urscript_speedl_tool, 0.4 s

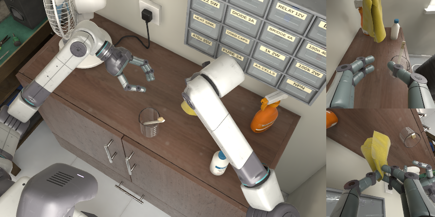R 110 869 552, -12 88 46, -97 1 -26, 0, tips 0 -6 143, 12 10 145, -12 7 146. L -51 970 619, 74 58 -33, -47 11 -87, 28, tips 0 23 145, 12 -22 146, -12 -22 146. Camera 1950, 1 88 48, 100 -1 0

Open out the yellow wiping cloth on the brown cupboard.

speedl(in_tool([-0.036, -0.001, -0.072, -0.01, -0.07, 0.00]), a=5) # right
rq_move(255) # right
set_thumb([0.000, 0.000, 0.000]) # right
set_index([0.000, 0.000, 0.000]) # right
set_middle([0.000, 0.000, 0.000]) # right
speedl(in_tool([0.000, 0.000, 0.000, 0.00, 0.00, 0.00]), a=5) # left
rq_move(198) # left
set_thumb([0.000, 0.000, 0.000]) # left
set_index([0.000, 0.000, 0.000]) # left
set_middle([0.000, 0.000, 0.000]) # left
